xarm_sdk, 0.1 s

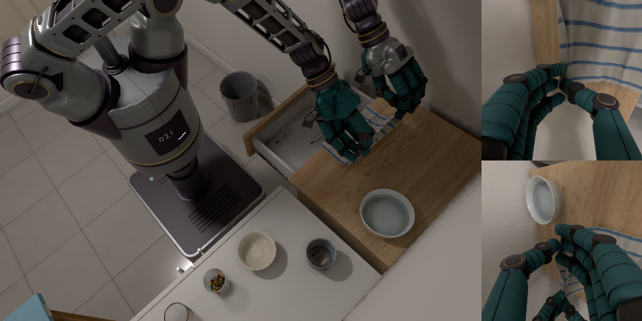R 660 395 286, 64 1 -77, -77 0 -64, 0, tips 0 -19 232, 37 -1 232, 0 9 236, -37 -2 232. L 662 614 288, 65 -1 -76, -76 1 -65, 0, tips 0 9 230, 37 -4 232, 0 -18 237, -37 -4 232. Camera 924 -135 1220, -46 22 -86, 65 74 -15
right.set_servo_cartesian([660.5, 394.8, 286.2, -140.1, 0.3, -89.7])
right.set_gripper_position(0)
right.move_thumb(0.0, -18.6, 232.3)
right.move_index(36.8, -1.5, 231.7)
right.move_middle(0.0, 8.8, 236.1)
right.move_ring(-36.8, -2.0, 231.7)
left.set_servo_cartesian([661.7, 614.2, 287.7, -139.5, 0.0, -90.6])
left.set_gripper_position(0)
left.move_thumb(0.0, 8.7, 230.1)
left.move_index(36.8, -3.6, 231.6)
left.move_middle(0.0, -18.1, 236.6)
left.move_ring(-36.8, -4.0, 232.1)

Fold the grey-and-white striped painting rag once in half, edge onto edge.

right.set_servo_cartesian([664.0, 394.8, 282.3, -139.6, 0.5, -89.6])
right.move_thumb(0.0, -5.4, 226.8)
right.move_index(36.9, -1.0, 232.2)
right.move_middle(0.0, -2.4, 231.7)
right.move_ring(-36.9, -1.7, 232.0)
left.set_servo_cartesian([664.4, 614.9, 284.8, -139.5, 0.2, -90.5])
left.set_gripper_position(1)
left.move_thumb(0.0, 0.6, 226.8)
left.move_index(36.9, -3.2, 231.4)
left.move_middle(0.0, -3.9, 231.4)
left.move_ring(-36.9, -4.0, 232.2)
